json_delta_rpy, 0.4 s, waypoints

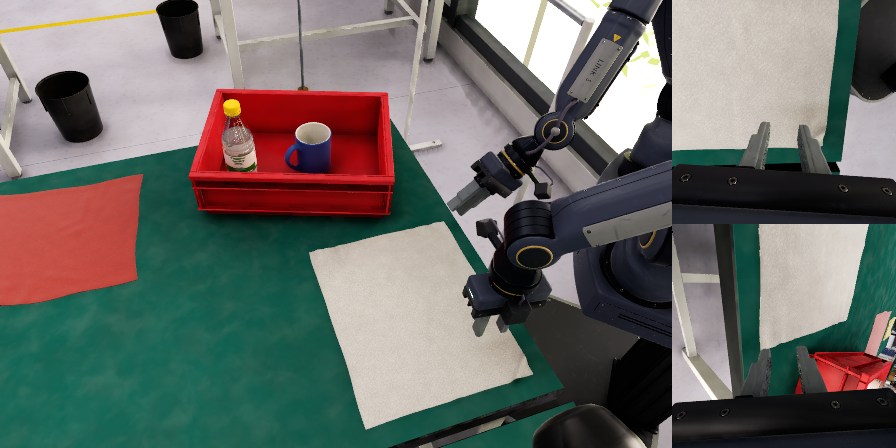R 418 170 60, 52 48 -70, 40 59 70, 28. L 287 422 80, 0 0 -100, -79 -61 0, 30. Camera 323 910 791, 30 -60 -75, -89 -46 1

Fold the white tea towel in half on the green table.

{"right": {"position": {"x": 1.8, "y": 0.6, "z": 2.2}, "rotation": {"roll": -5.1, "pitch": 0.8, "yaw": 2.9}}, "left": {"position": {"x": 40.6, "y": -4.0, "z": 4.2}, "rotation": {"roll": 0.0, "pitch": 0.1, "yaw": 15.9}}}
